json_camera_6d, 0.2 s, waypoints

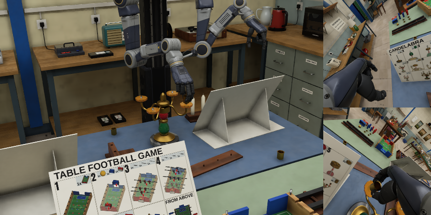R 106 -43 1569, 3 92 39, 40 35 -85, 20, tips 16 30 124, 25 64 125, 6 64 125, -10 43 56, -22 42 51. L 486 -314 1853, 3 92 38, -77 -22 59, 43, tips 15 -7 124, 15 -87 126, 6 -44 74, -10 -40 66, -21 -39 60. Base. Camera 811, -3 -92 -39
{"right": {"position": [0.106, -0.043, 1.569], "rotation": [0.917, -0.181, 0.356, 0.398, 0.347, -0.849], "gripper": 0.020, "thumb": [0.016, 0.030, 0.124], "index": [0.025, 0.064, 0.125], "middle": [0.006, 0.064, 0.125], "ring": [-0.010, 0.043, 0.056], "little": [-0.022, 0.042, 0.051]}, "left": {"position": [0.486, -0.314, 1.853], "rotation": [-0.633, 0.315, -0.707, -0.774, -0.222, 0.594], "gripper": 0.043, "thumb": [0.015, -0.007, 0.124], "index": [0.015, -0.087, 0.126], "middle": [0.006, -0.044, 0.074], "ring": [-0.010, -0.040, 0.066], "little": [-0.021, -0.039, 0.060]}, "base": [0.000, 0.000, 0.000]}

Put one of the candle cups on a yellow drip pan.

{"right": {"position": [0.106, -0.042, 1.570], "rotation": [0.999, -0.020, -0.029, -0.018, 0.391, -0.920], "gripper": 0.006, "thumb": [0.018, 0.043, 0.120], "index": [0.023, 0.055, 0.122], "middle": [0.006, 0.058, 0.122], "ring": [-0.010, 0.043, 0.056], "little": [-0.021, 0.042, 0.051]}, "left": {"position": [0.486, -0.314, 1.853], "rotation": [-0.633, 0.312, -0.709, -0.774, -0.220, 0.594], "gripper": 0.043, "thumb": [0.015, -0.007, 0.124], "index": [0.015, -0.087, 0.126], "middle": [0.006, -0.044, 0.074], "ring": [-0.010, -0.040, 0.066], "little": [-0.021, -0.039, 0.060]}, "base": [0.000, 0.000, 0.000]}
